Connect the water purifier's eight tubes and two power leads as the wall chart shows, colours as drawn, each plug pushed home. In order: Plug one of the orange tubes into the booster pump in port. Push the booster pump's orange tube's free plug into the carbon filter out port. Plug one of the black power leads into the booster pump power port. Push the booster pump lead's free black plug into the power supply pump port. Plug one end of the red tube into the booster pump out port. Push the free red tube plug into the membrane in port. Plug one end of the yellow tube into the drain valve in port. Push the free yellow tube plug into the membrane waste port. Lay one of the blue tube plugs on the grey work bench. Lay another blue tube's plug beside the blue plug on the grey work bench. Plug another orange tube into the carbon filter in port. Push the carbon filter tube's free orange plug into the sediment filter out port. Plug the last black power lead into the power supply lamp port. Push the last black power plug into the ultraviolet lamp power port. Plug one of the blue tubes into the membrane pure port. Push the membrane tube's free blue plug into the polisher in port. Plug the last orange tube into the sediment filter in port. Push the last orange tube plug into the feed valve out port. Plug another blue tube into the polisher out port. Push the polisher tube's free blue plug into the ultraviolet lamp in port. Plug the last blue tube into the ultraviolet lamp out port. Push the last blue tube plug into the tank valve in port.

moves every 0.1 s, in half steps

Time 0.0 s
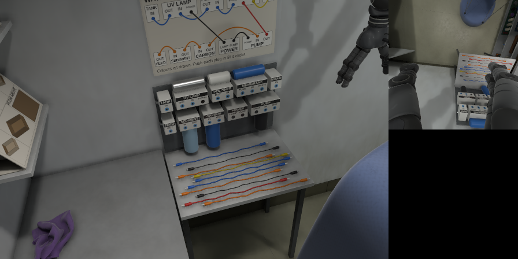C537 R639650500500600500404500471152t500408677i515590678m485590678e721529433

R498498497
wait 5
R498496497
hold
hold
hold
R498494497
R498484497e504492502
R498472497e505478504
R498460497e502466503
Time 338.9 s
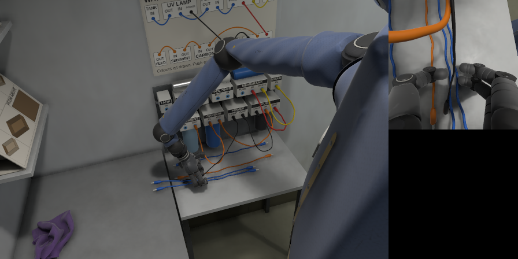C537 R486788521540591508505506400020t500479658i515521660m485521660e523627518

Rt500502500i500495500m500495500
Rt500502500i500495500m500495500
Rt500503500i500495500m500495500
Rt500503500i500495500m500495500
Rt500504500i500495500m500495500
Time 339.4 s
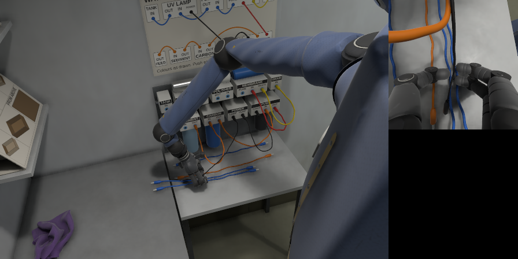C537 R486788521540591508505506400008t500482659i515514660m485513660e523627518

Rt500504500i500495500m500495500
Rt500504500i500495500m500495500
Rt500504500i500495500m500495500
Rt500504500
Rt500505500
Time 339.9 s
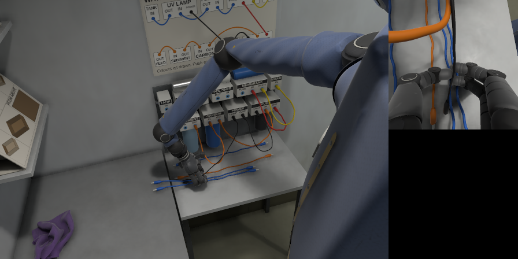C537 R486788521540591508505506400000t500488659i515507660m485507660e523627518

Rt500500499
Rt500501498i500498499m500498499
Rt500503498i500496499m500496499
hold
Rt500502499i500498499m500498499
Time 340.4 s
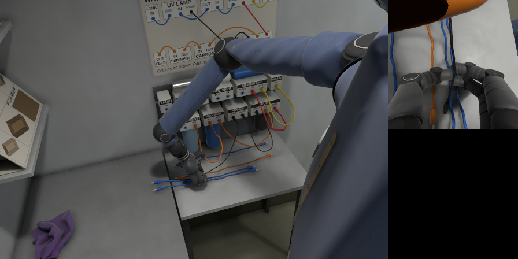C537 R486788521540591508505506400000t500491657i515504659m485504660e523627518

Rt500502499i500498499m500498499
hold
hold
hold
hold
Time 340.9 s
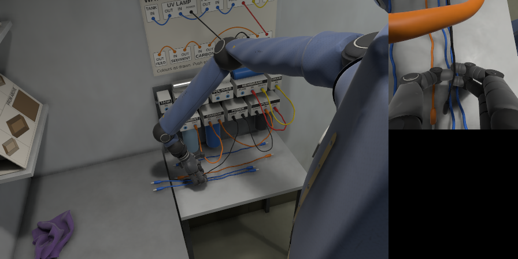C537 R486788521540591508505506400000t500491657i515504659m485504659e523627518

hold
hold
hold
R499482498e489494497
R495466496
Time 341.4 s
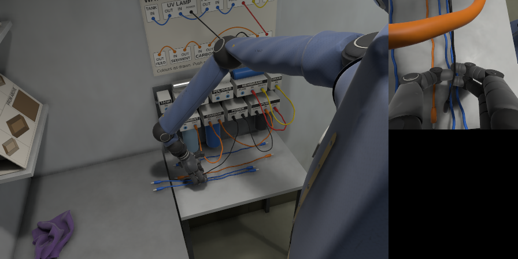C537 R485785521540591508505506400000t500491657i515504659m485504659e523626519

R490452492
R491446489
R492442484498492501500
R494448475497484502500
R498460473495480503500
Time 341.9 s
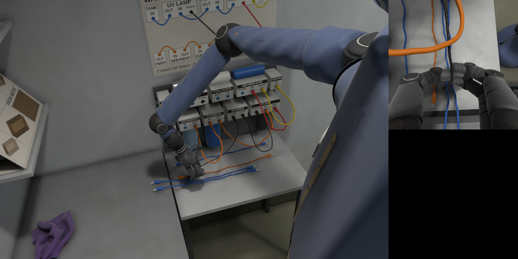C537 R483772517538592510513505401000t500491657i515504659m485504659e526616522

R499468472495478503500
R501476471495476503500
R503482467495474503500
R506488468495476503500
R508492467495476503500e522510510
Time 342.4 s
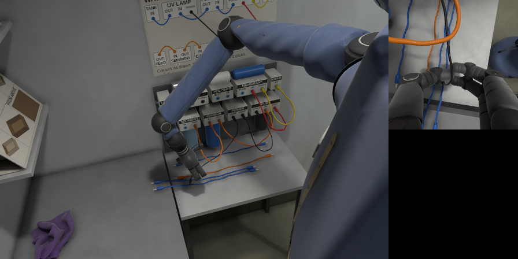C537 R483768510532594513536501407000t500491657i515504659m485504659e528611525

R512496467495476503500e525516510
R516498464497476502500
R511498465497480502500
R510500470499486503500
R506500482
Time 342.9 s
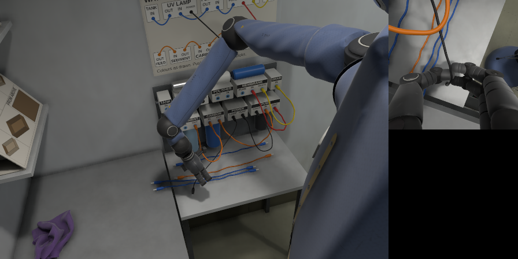C537 R486768502527595516551500414000t500491657i515504659m485503659e532612526

R505498492500498500500
hold
hold
hold
R508502490500494504500t500505498i500496498m500496498
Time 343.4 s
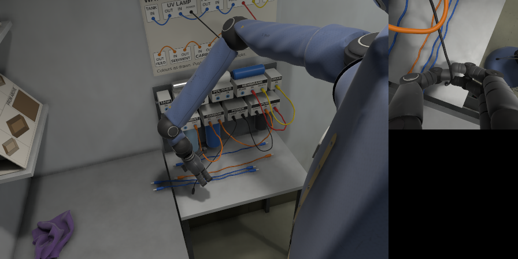C537 R487768502526595517553500415000t500491657i515504659m485503659e532612526

R518508484502488511500t500510494i500492495m500492495e533516512
R526512481504484514500t500512493i500490494m500490494e551528518
R527514483504482514500i500490494e550526516
R529522489505484511500t500511493i500490494m500491495
R528532496503490508500
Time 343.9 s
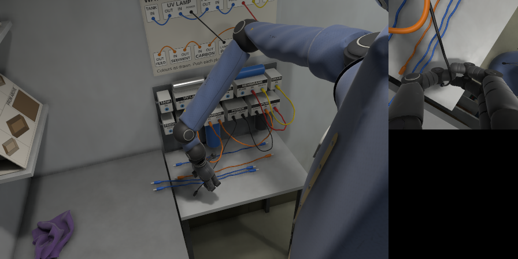C537 R493774498514596523564509424000t500494656i515503658m485502658e542617530

R529540508500494504500
R527542516e536534506
R526542519501500502500e543544504
R530542521e537538503
R523532518
